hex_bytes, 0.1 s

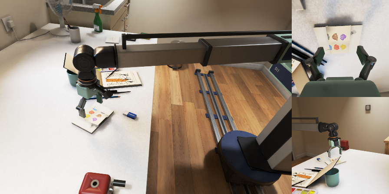R -178 505 513, -1 100 0, -47 -1 -88, 90. Camera 564, 6 63 77, 100 -9 0

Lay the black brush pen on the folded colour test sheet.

7F27CF7FF7E58087E4102
